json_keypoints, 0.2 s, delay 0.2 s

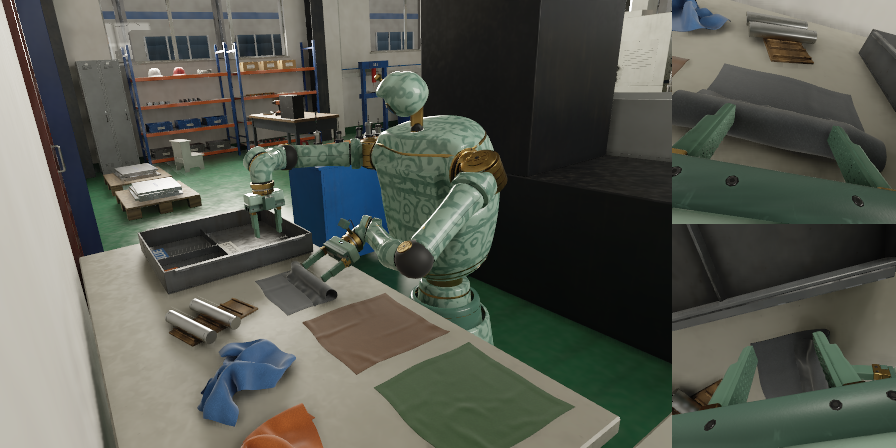R 562 -172 131, 0 1 -100, -100 0 0, 60. L 498 -5 41, 93 0 -37, 0 -100 0, 100. Base. Camera 1021 1025 570, -48 -82 -32, -85 52 -7
{"right": {"points": [562.3, -173.1, 251.2, 602.3, -172.3, 131.1, 521.9, -172.4, 131.3]}, "left": {"points": [386.3, -5.6, 85.1, 497.9, -65.0, 40.6, 497.6, 54.5, 40.7]}, "base": [0.0, 0.0, 0.000]}

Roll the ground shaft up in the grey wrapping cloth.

{"right": {"points": [562.5, -173.0, 251.1, 602.5, -172.2, 131.0, 522.0, -172.3, 131.2]}, "left": {"points": [408.8, -5.1, 81.6, 520.2, -64.6, 36.8, 520.0, 54.9, 36.8]}}
